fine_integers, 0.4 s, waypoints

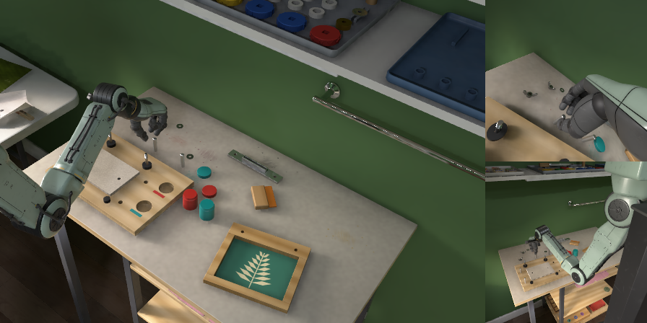R 624 283 78, 7 2 -100, 97 24 7, 18, tips 19 37 148, 31 75 150, 7 74 149, -13 50 71. Base. Camera 19 -813 1148, 48 54 -69, 77 -63 5
62357,28294,7755,19116,24373,895,1811,1937,3747,14820,3110,7502,15010,748,7434,14890,-1346,5032,7068,0,0,0

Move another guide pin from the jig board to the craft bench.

49106,37157,10366,19041,24460,885,2229,1943,3548,14919,3114,7677,15018,848,7710,14990,-1346,4873,7962,1,-2,-5
